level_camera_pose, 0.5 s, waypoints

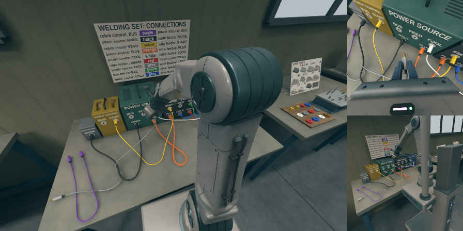R -131 469 510, -40 86 31, 61 0 79, 15. Base. Camera 680, 0 67 74, 100 0 0
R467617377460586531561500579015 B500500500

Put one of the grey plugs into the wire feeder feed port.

R504628402476586545588500548000
